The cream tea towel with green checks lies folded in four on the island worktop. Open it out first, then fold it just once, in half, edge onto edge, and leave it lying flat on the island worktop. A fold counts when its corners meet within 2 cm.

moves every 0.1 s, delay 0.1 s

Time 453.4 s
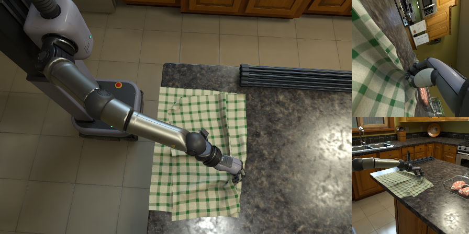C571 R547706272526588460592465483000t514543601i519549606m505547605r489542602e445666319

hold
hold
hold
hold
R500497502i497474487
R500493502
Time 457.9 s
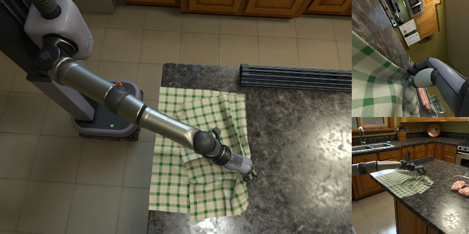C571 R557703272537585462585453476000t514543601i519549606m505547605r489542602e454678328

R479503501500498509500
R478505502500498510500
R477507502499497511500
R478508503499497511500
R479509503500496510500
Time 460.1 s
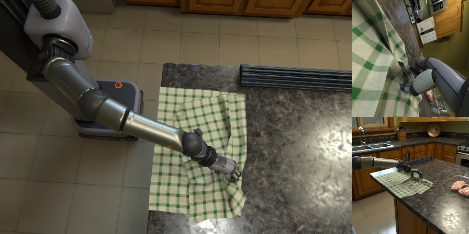C571 R541709273517592464595475483033t513516604i518562605m503562606r489562602e442663317

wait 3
R498493502
R497486502
R495475502
R492467499500501500500t500499500i500502500m500501499r500502500
R489467493502506498500
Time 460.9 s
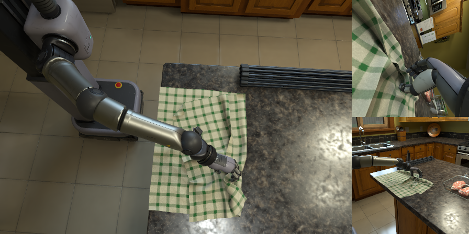C571 R540704274517592464595475483033t513516604i518562605m503562606r489562602e441661317

R487472485504511496500m500501500
R485481476505515494500t500499500
R483487469506518493500
R482492465506519492500
R481494464507520492500
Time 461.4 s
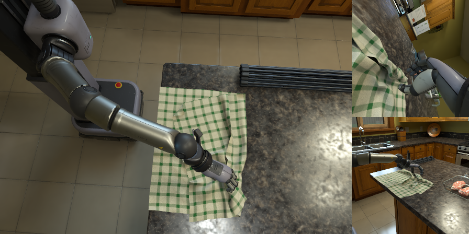C571 R535695265517593467589471465035t513515604i518564605m503563605r489564602e438656317

R481494464507520492500
R481495464507520492500t500498500i500502500m500502500r500503500
R481498465506520492500
R479503465506520492500r500502500
R477509467506520492500
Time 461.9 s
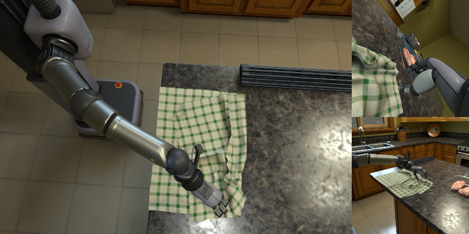C571 R527694250519594471571467438038t513514604i518565605m503565605r489566602e437658316

R475514468506520491500
R475518470506519492500
R476518473505517492500
R480515479504514494500
R486510485503510495500
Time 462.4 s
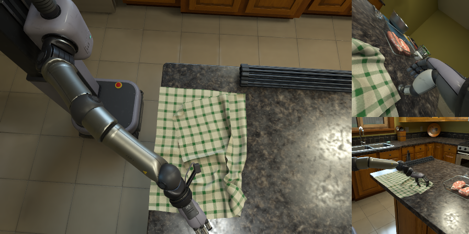C571 R518701237523594474548466419039t513514604i518565605m503565605r489566602e437662313

R492505492
hold
hold
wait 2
R499501501
R499503500
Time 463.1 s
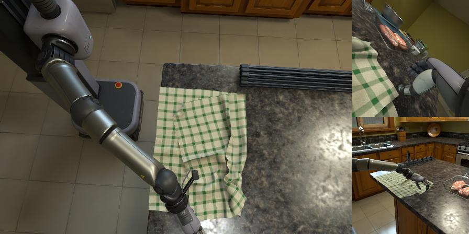C571 R515703233524594474541466415039t513514604i518565605m503565605r489566602e436664312

R499506499
R499508499499501500500
R499508499
R499506500
R499503500
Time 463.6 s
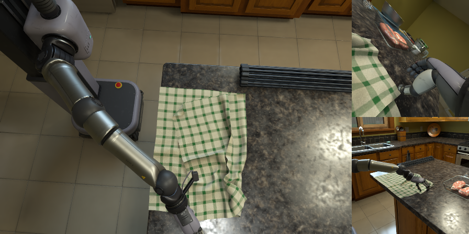C571 R515706233524593474541466415039t513514604i518565605m503565605r489566602e437665312

hold
hold
hold
hold
R499500501
R499501501
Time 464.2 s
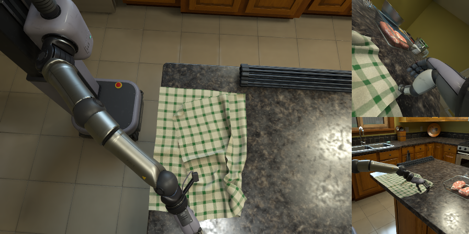C571 R515707232524593473541466415039t513514604i518565605m503565605r489566602e437666312

R499502502
R499503502
R499503502
R499503501
R499503501
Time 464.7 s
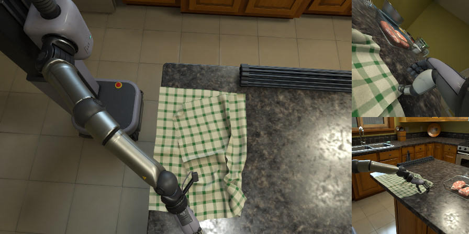C571 R515708232524593473540466415039t513514604i518565605m503565605r489566602e437666312

R499503501
R499504501
R500499501t500498501
hold
R500499500
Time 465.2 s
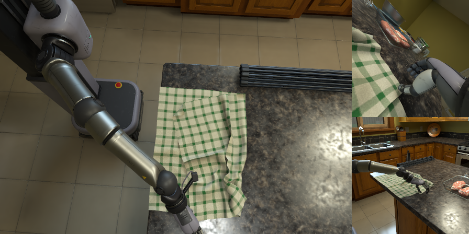C571 R515709233524593474541466415038t513514604i518565605m503565605r489566602e438666312

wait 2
Rt500497500
R499500501
R495500501
R490500502
R483500503
R477500503t499497500
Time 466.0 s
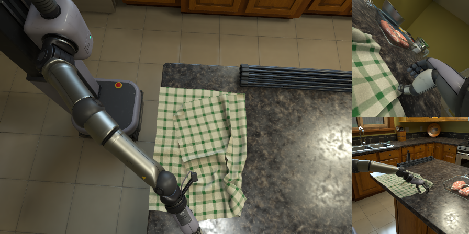C571 R514709233524593474541466415039t513514605i518565605m503565605r489566602e437664312

R473500503
R471500503
R470500504t498497500
R470500504500500500500
R470500503
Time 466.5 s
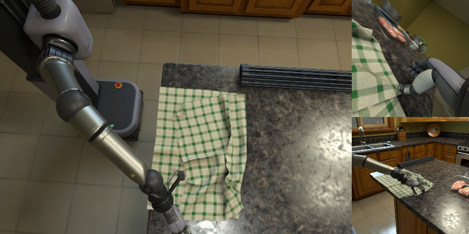C571 R504709234524593473541465415040t513513605i518565605m503565605r489566602e430653313

R471500503
R475500503
R480500503
R487500502
Rt498497500
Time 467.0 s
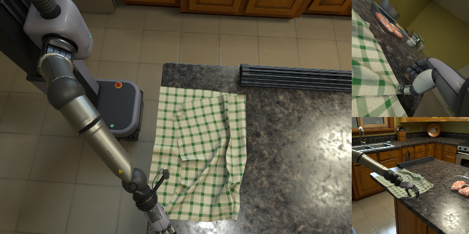C571 R493709235524593474541465415040t513513605i518565605m503565605r489566602e429645318

hold
hold
R500500500
hold
hold
R500494501
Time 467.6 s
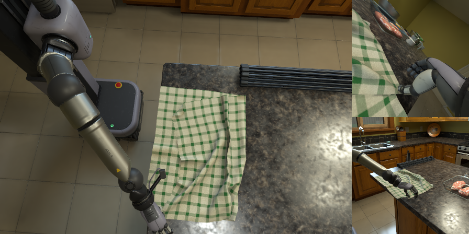C571 R491709235524593474540466415040t513513605i518565605m503565605r489566602e429644319

R501488502500500500500t498493499i500504500m500505500r500504500
R503480509501502500500t498492499i500505500r500505500
R506474519502504501500t501497500
R510475532505508503500
R514480543507512504500t502502501
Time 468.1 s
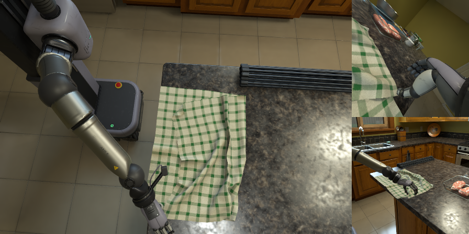C571 R492703238523594474538467414051t511506604i518570605m503570605r489571602e425641319

R516485550509514505500e507485522
R517489554509515505500e511487523
R518492555509515505500
R519496555509515505500
R521501554510515504500
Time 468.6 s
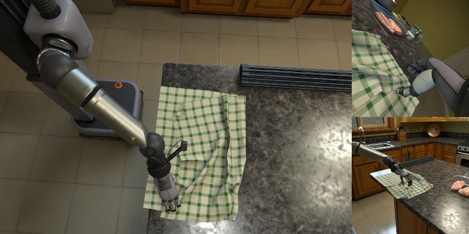C571 R499697259512598482521480404050t513508605i518570605m503570605r489571602e428634328

R522505553510515504500
R522508550510514503500
R520509547509513503500
R516508538507510502500
R511505528505508502500
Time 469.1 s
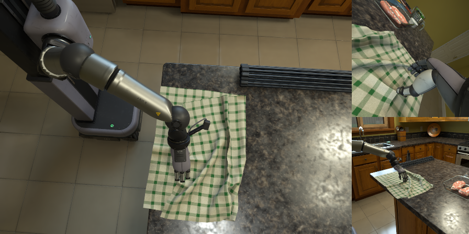C571 R507700279505600494502494400050t513508605i518570605m503570605r489571602e437636337

R506502516
hold
hold
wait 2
R499503500t500504500i500496500m500497500r500496500
R499507500e500503495
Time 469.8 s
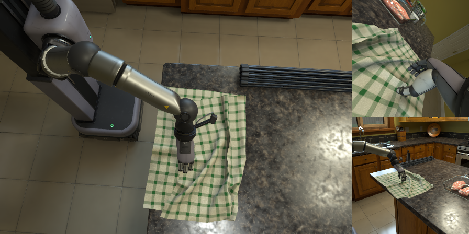C571 R510701285503600497496497400050t513508605i518570605m503570605r489571602e441638340

R499513499
R499516499t500509499i500494500m500496499
R499516500t500501500i500499500m500499500
R499515501i500501500
R499511501
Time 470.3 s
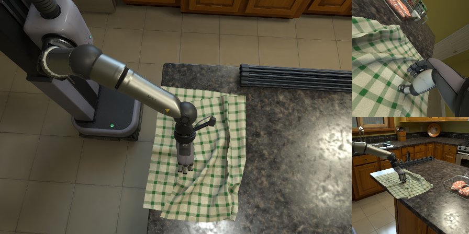C571 R510706284503600497496497400037t513515604i518564605m503566605r489567602e442639338

R499507501
R499503501
hold
hold
hold
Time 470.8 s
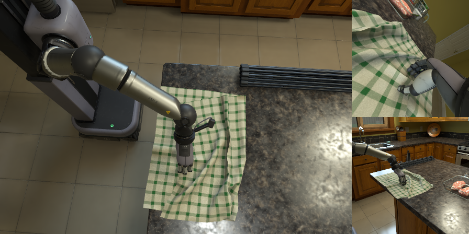C571 R509710284503600497496497400041t513512605i518567605m503566605r489567602e443640338

Rt500505500i500495500m500495500r500495500
hold
Rt500505500i500495500m500495500r500495500
Rt500505500i500495500m500495500r500495500
Rt500505500i500495500m500495500r500494500
Rt500505500i500495500m500495500r500494500
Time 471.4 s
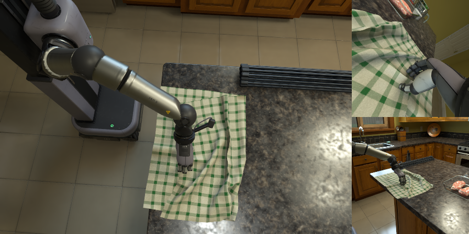C571 R509710284503600497496497400029t513518605i518560605m503560605r489561602e443640338

Rt500505500i500495500m500495500r500494500
Rt500505500i500495500m500495500r500494500
Rt500505500i500495500m500495500r500494500
Rt500506500i500495500m500494500r500494500
Rt500506500i500495500m500494500r500494500
